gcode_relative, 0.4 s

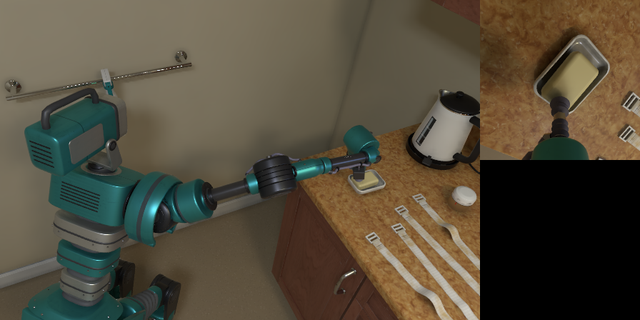R 453 -656 953, 21 -22 -95, 12 -96 25, 40. Camera -399 -554 1778, 67 23 -71, 36 -93 4

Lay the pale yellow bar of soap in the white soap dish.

G91 G1 X-14.7 Y16.1 Z-3.0 A-10.4 B-9.6 C0.4 S40.0
